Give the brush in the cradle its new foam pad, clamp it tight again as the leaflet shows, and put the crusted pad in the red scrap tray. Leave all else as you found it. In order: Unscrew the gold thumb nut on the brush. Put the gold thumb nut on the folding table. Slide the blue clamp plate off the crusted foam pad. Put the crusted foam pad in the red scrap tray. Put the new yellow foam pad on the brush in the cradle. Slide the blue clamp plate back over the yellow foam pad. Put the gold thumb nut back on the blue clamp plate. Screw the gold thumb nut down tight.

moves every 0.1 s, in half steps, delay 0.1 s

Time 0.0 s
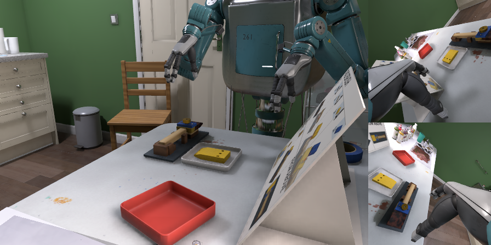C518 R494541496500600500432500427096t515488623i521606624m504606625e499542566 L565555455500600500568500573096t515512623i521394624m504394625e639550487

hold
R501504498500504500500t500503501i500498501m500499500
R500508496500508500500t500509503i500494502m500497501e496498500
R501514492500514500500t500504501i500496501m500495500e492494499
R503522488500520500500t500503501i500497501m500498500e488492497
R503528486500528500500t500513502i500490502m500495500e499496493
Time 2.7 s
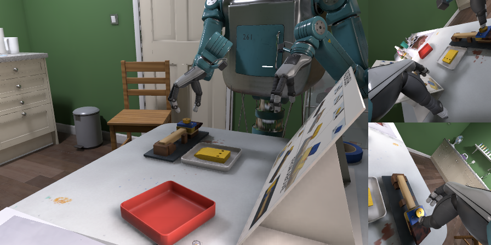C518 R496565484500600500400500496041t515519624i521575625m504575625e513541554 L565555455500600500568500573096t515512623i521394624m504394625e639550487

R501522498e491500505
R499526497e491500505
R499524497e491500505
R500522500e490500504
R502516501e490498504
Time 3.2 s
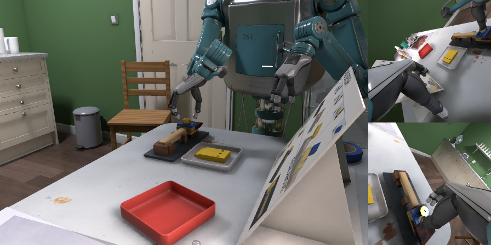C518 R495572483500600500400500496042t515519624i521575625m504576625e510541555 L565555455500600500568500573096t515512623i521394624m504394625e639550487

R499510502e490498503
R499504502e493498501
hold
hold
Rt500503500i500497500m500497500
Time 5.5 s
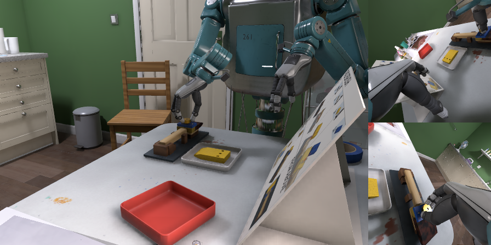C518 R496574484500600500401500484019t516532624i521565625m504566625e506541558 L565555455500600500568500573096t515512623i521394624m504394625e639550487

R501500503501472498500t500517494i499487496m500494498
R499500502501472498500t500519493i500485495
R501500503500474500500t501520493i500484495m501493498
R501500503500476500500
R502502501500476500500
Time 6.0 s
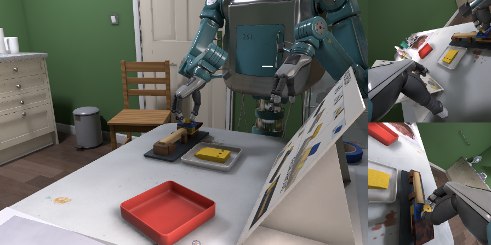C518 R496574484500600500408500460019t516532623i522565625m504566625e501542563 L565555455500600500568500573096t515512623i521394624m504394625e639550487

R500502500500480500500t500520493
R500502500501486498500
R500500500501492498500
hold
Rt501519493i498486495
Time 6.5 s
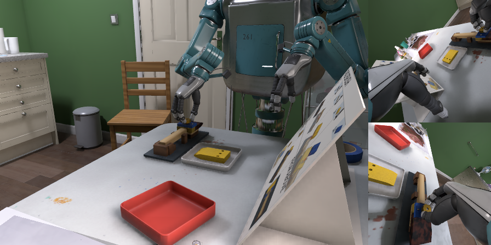C518 R496574484500600500415500447019t516532623i522565625m504566625e498542566 L565555455500600500568500573096t515512623i521394624m504394625e639550487

hold
hold
R501502503500494500500
R501500503500484500500
R499500502500474500500e475494520
R499500502500466500500
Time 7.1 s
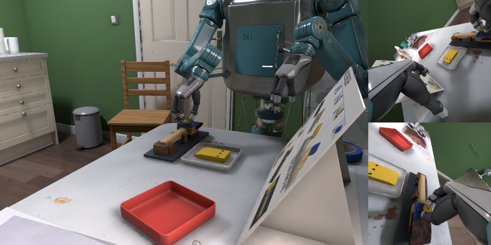C518 R497574484500600500417500444019t516532623i521565625m504566625e497542568 L565555455500600500568500573096t515512623i521394624m504394625e639550487

R499500502500458500500
R499500502501452498500
R498500504501448498500
R498502504500448500500
R497500503500448500500t500520493i500485495m500493497
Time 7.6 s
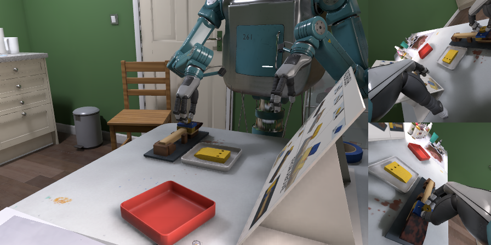C518 R496574484500600500446500416019t517532623i521565625m504566625e489539574 L565555455500600500568500573096t515512623i521394624m504394625e639550487

R497500503501448498500
R497500503501450498500e461470516
R497500503500450500500
R497500503500448500500
R497500503500448500500
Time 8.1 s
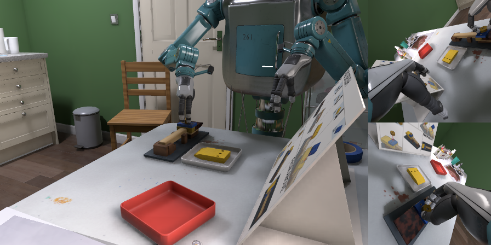C518 R496574485500600500488500401019t516532623i522565625m504566624e480533579 L565555455500600500568500573096t515512623i521394624m504394625e639550487

R497500501501448498500
R497500501501448498500
R497500501500448500500t500521492i498484495m501492497
R496500500500450500500
R496500498500450500500
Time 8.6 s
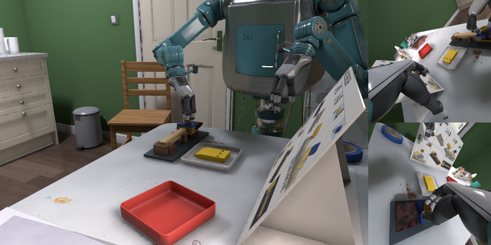C518 R496574485500600500534500406019t516532623i522565625m504566624e474526577 L565555455500600500568500573096t515512623i521394624m504394625e639550487

R496498498500448500500
R496498498500448500500
R496500498500450500500
R496500498500450500500t500520493i499485495
R496500498500450500500
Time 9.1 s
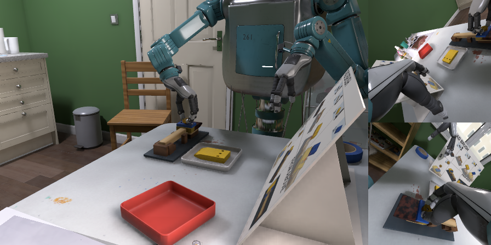C518 R495574485500600500569500428019t516532623i521565625m504566624e474522570 L565555455500600500568500573096t515512623i521394624m504394625e639550487

R497500497500448500500
R497500497501448503500
R499500497501450503500
R499500497499450502500t500519493i500486495m500493497
R499500497500454500500
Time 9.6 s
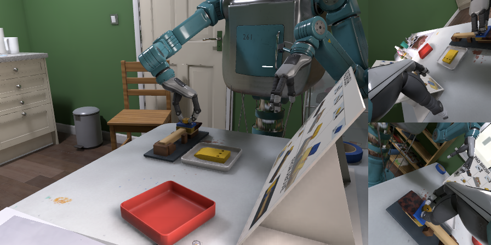C518 R495574485500600500595500470019t516531624i521565625m504566624e478518558 L565555455500600500568500573096t515512623i521394624m504394625e638550487

R499500497502460501500
R499500497501470503500
R499500497499478502500t500521492i499485495
hold
hold
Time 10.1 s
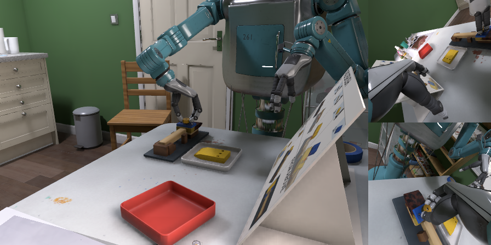C518 R495574484501600500600499502019t516531624i522565625m504565624e483514547 L565555455500600500568500573096t515512623i521394624m504394625e639550487

hold
Rt500511497i499492498m500496499
Rt500499500i500499500m500499500
Ri500501500m500501500
Rt500499500i500501500m500502500
Rt500499500i500502500m500502500
Rt500497500i500502500m500503500
R500500500t499488500i500509500m500508500
Rt499487500i499513499m500510500
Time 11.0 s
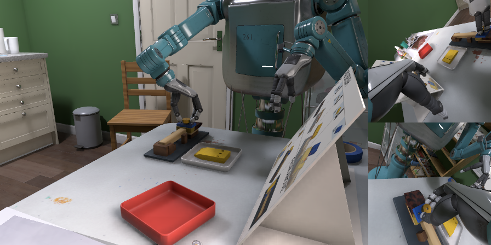C518 R494574484500600500600500503026t516528624i522569625m504569625e484514547 L565555455500600500568500573096t515512623i521394624m504394625e639550487

Ri499510500
Ri499504500
R500500500500498500500
hold
R500500500500504500500i500499500
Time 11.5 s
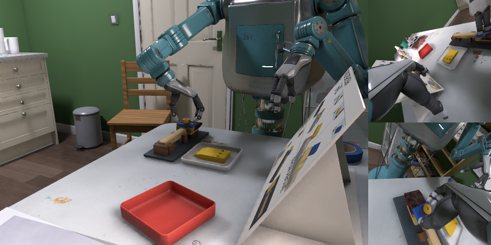C518 R494574484500600500600500504048t515516624i521579625m504578625e484514547 L565555455500600500568500573096t515512623i521394624m504394625e639550487

R502500501500516500500
R502500501500530500500
R502500501500542500500e472516547
R501500503500554500500
R501500503500564500500
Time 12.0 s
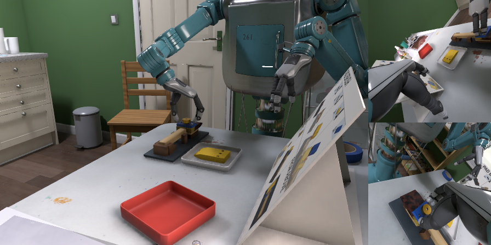C518 R495574484499600500598501480048t515516624i521578625m504578625e480516553 L565555455500600500568500573096t515512623i521394624m504394625e639550487

R501500503501568498500
R501500503499570497500
R502500501498572499500
R502500501500572500500
R502500501500570500500
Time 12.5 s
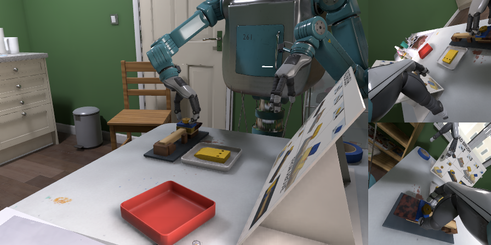C518 R495574485500600500572500431048t515516624i521578625m504578625e474522570 L565555455500600500568500573096t515512623i521394624m504394625e639550487

R502500501498570499500
R504500502498572499500
R503500499501572498500
R501500498501572498500
R503500499500572500500
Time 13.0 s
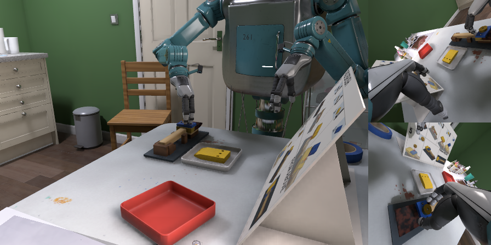C518 R496574485500600500510500401048t515516624i521578625m504578625e475527578 L565555455500600500568500573096t515512623i521394624m504394625e639550487

R503500499499572502500
R503500499499572502500e538530481
R501500498500572500500
R501500498500570500500
R501502498502570501500
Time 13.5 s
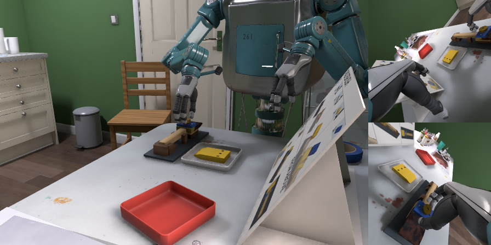C518 R496573484501600499448500414048t515516624i521578625m504578625e484536576 L565555455500600500568500573096t515512623i521394624m504394625e639549487

R503502497502572501500
R503502499502572501500
R501502498502572501500e551506445
R501502498502568501500
R501500498502560501500
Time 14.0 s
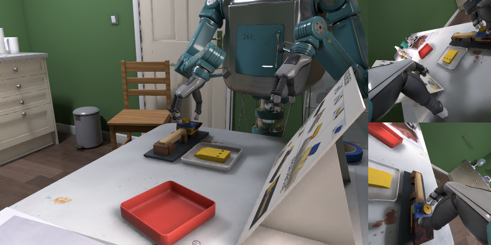C518 R496574484501600499407500463048t515516624i521578625m504578625e498541564 L565555455500600500568500573096t515512623i521394624m504394625e639550487

R501500498502548501500
R501500498502536501500
R501500498502522501500
hold
hold
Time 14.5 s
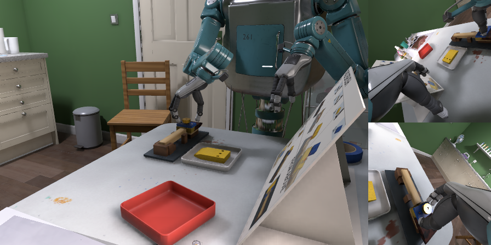C518 R497574483500600500400500496048t515516624i521578625m504578625e507540555 L565555455500600500568500573096t515512623i521394624m504394625e639550487

Rt500502500i500497500m500498500
R500500500t500508500i500492500m500492500
Rt500511500i500488500m500489500
Rt500511500i500488500m500489500
Rt500509500i500495500m500496500
Rt500501501i500502500m500496501
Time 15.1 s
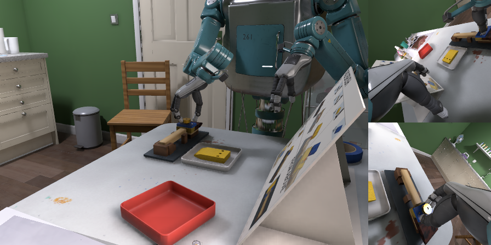C518 R496574483500600500400500496028t515525624i521568625m504568625e507540555 L565555455500600500568500573096t515512623i521394624m504394625e639550487

Rt500501501m500501501
Rt500501500i500496500m500499500
Rt501508497i500491498m501498498
Rt502515495i500486497m501495498
Rt502518494i499486496m500493498
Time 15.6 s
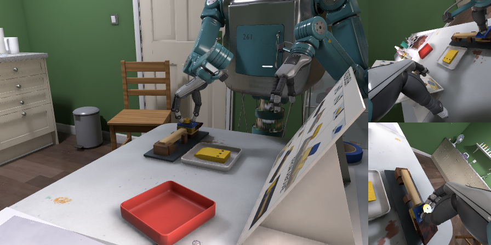C518 R496574483500600501400500496022t515530624i521566626m504567625e507540555 L565555455500600500568500573096t515512623i521394624m504394625e639550487

Rm500494498
Rt502518494i499485495m500493497
R500500500500492500500t502520493i499484495m501492497
R500498500500484500500
R500498500498472499500i499485495
R499500502500462500500m500493498
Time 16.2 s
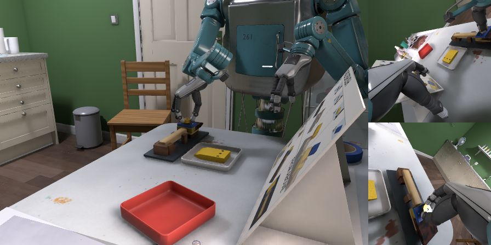C518 R496574483500600500400500490019t516531624i521564625m504565625e506540556 L565555455500600500568500573096t515512623i521394624m504394625e639550487

R501500503500452500500e461502538
R501500503500446500500t501518494i499487496m500494498
R499500502500444500500t501517495
R498500504500444500500t501516495i499488496
R498500504500444500500t500515495m500495498
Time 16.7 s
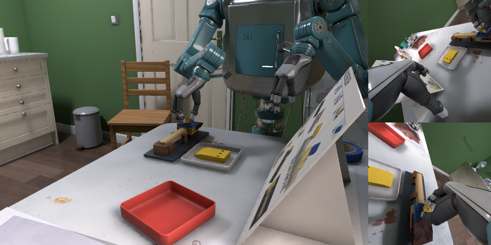C518 R496574484500600500411500454019t516531624i521564625m504565625e497540565 L565555455500600500568500573096t515512623i521394624m504394625e639550487

R498500504501442498500i499489496e454484539
R498500504501442498500t500514496
R498500504501444498500
R499500502500444500500t500516495i500487496
R497500501498444499500t500517494i500486496m501494498
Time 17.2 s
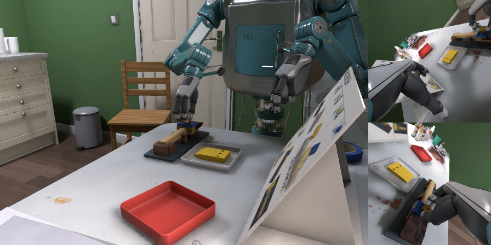C518 R496574484500600500450500414019t516531624i521565625m503565625e486537574 L565555455500600500568500573096t515512623i521394624m504394625e639550487

R497500503499444497500
R497500503501444498500t500517494
R497500501500442500500
R497500501500442500500
R497500501501444498500t500515495i499487496
